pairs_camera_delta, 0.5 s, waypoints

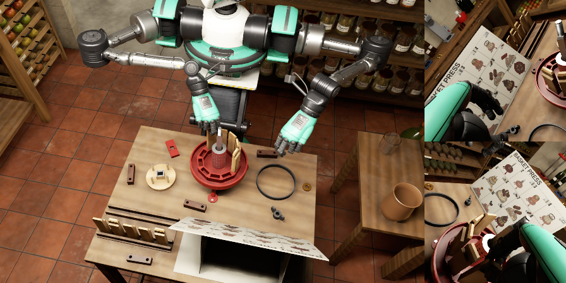R 0 -45 1189, 3 61 79, 39 72 -57, 3, tips 15 36 124, 24 54 126, 6 55 126, -10 43 56, -22 42 51. L 227 16 1067, 0 60 80, 69 -58 43, 25, tips 15 -27 125, 24 -67 126, 6 -67 126, -10 -40 66, -22 -39 60. Base. Camera 1146, 0 -59 -81

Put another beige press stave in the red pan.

R: position x=+0 y=+8 z=+11 grip=-3 thumb thumb_x=+2 thumb_y=+15 thumb_z=-5 index index_x=-2 index_y=-9 index_z=-3 middle middle_x=-1 middle_y=-7 middle_z=-3 ring ring_x=+0 ring_y=+0 ring_z=+0 little little_x=+1 little_y=-1 little_z=+1 | L: position x=+0 y=+0 z=+0 grip=+1 thumb thumb_x=+0 thumb_y=+0 thumb_z=+0 index index_x=+0 index_y=+1 index_z=+0 middle middle_x=+0 middle_y=+0 middle_z=+0 ring ring_x=+0 ring_y=+0 ring_z=+0 little little_x=+0 little_y=+0 little_z=+0 | base forward=+0 left=+0 turn_left=+0.0
